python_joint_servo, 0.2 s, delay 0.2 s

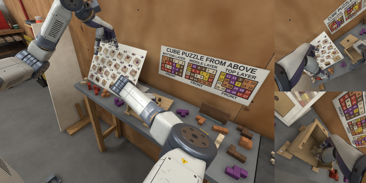R joints 71 -1 -86 73 28 -93 69, 609 59 33, 3 -29 -96, 100 -2 3, 6, tips 15 32 124, 16 62 126, 6 44 66, -10 42 58, -21 41 53. L joints 71 43 -32 105 55 -109 35, 573 272 313, 0 0 -100, -100 0 0, 72, tips 15 12 123, 15 -106 124, 6 -44 74, -10 -40 66, -22 -39 60. Torso joints 705. Camera 198 -224 516, 62 53 -59, 65 -76 0
right.servo_j([1.234, -0.022, -1.496, 1.272, 0.495, -1.615, 1.203])
right.gripper.move(0.006)
right.move_thumb(0.015, 0.032, 0.124)
right.move_index(0.016, 0.062, 0.126)
right.move_middle(0.006, 0.044, 0.066)
right.move_ring(-0.010, 0.042, 0.058)
right.move_little(-0.021, 0.041, 0.053)
left.servo_j([1.235, 0.751, -0.551, 1.828, 0.959, -1.903, 0.613])
left.gripper.move(0.072)
left.move_thumb(0.015, 0.012, 0.123)
left.move_index(0.015, -0.106, 0.124)
left.move_middle(0.006, -0.044, 0.074)
left.move_ring(-0.010, -0.040, 0.066)
left.move_little(-0.022, -0.039, 0.060)
torso.move(0.705)

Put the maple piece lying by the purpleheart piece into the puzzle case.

right.servo_j([1.235, -0.018, -1.494, 1.278, 0.496, -1.618, 1.202])
right.gripper.move(0.010)
right.move_thumb(0.016, 0.028, 0.124)
right.move_index(0.016, 0.066, 0.126)
right.move_ring(-0.010, 0.041, 0.059)
left.move_index(0.016, -0.106, 0.124)
left.move_middle(0.006, -0.043, 0.075)
left.move_ring(-0.010, -0.041, 0.066)
left.move_little(-0.021, -0.040, 0.061)
